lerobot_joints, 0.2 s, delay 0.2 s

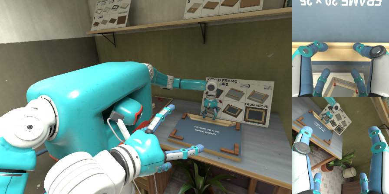R joints 25 46 -6 140 95 -58 73, 330 -109 388, 19 95 -24, 98 -17 7, 126, tips 0 -73 123, 72 0 123, 0 72 123, -72 0 123. L joints -3 63 4 93 -117 91 -135, 326 593 73, 1 1 -100, -70 -71 -1, 68, tips 0 41 123, 40 0 123, 0 -40 123, -41 0 123. Torso joints 573. Base. Camera 448 -380 620, -49 78 -39, 86 51 -8
{"right_j1.pos": 24.6, "right_j2.pos": 46.4, "right_j3.pos": -6.4, "right_j4.pos": 139.8, "right_j5.pos": 94.8, "right_j6.pos": -58.1, "right_j7.pos": 72.8, "right_grip.pos": 100, "right_thumb_x.pos": 0.0, "right_thumb_y.pos": -72.6, "right_thumb_z.pos": 123.2, "right_index_x.pos": 72.4, "right_index_y.pos": 0.0, "right_index_z.pos": 123.3, "right_middle_x.pos": 0.0, "right_middle_y.pos": 72.4, "right_middle_z.pos": 123.3, "right_ring_x.pos": -72.4, "right_ring_y.pos": 0.0, "right_ring_z.pos": 123.3, "left_j1.pos": -3.4, "left_j2.pos": 63.2, "left_j3.pos": 4.3, "left_j4.pos": 92.9, "left_j5.pos": -117.3, "left_j6.pos": 91.2, "left_j7.pos": -134.9, "left_grip.pos": 54, "left_thumb_x.pos": 0.0, "left_thumb_y.pos": 40.7, "left_thumb_z.pos": 123.0, "left_index_x.pos": 40.3, "left_index_y.pos": 0.0, "left_index_z.pos": 122.7, "left_middle_x.pos": 0.0, "left_middle_y.pos": -40.3, "left_middle_z.pos": 123.0, "left_ring_x.pos": -40.5, "left_ring_y.pos": 0.0, "left_ring_z.pos": 123.1, "t1.pos": 573.5, "forward.pos": 0.0, "left.pos": 0.0, "turn_left.pos": 0.0}

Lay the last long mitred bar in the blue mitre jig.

{"right_j1.pos": 24.6, "right_j2.pos": 46.4, "right_j3.pos": -6.4, "right_j4.pos": 139.8, "right_j5.pos": 94.8, "right_j6.pos": -58.1, "right_j7.pos": 72.8, "right_grip.pos": 100, "right_thumb_x.pos": 0.0, "right_thumb_y.pos": -72.5, "right_thumb_z.pos": 123.2, "right_index_x.pos": 72.3, "right_index_y.pos": 0.0, "right_index_z.pos": 123.3, "right_middle_x.pos": 0.0, "right_middle_y.pos": 72.3, "right_middle_z.pos": 123.3, "right_ring_x.pos": -72.3, "right_ring_y.pos": 0.0, "right_ring_z.pos": 123.3, "left_j1.pos": -14.9, "left_j2.pos": 69.7, "left_j3.pos": 21.3, "left_j4.pos": 103.0, "left_j5.pos": -109.8, "left_j6.pos": 98.3, "left_j7.pos": -134.1, "left_grip.pos": 54, "left_thumb_x.pos": 0.0, "left_thumb_y.pos": 40.6, "left_thumb_z.pos": 123.0, "left_index_x.pos": 40.8, "left_index_y.pos": 0.0, "left_index_z.pos": 122.7, "left_middle_x.pos": 0.0, "left_middle_y.pos": -41.2, "left_middle_z.pos": 123.0, "left_ring_x.pos": -40.6, "left_ring_y.pos": 0.0, "left_ring_z.pos": 123.1, "t1.pos": 573.6, "forward.pos": -0.2, "left.pos": 0.0, "turn_left.pos": 0.0}
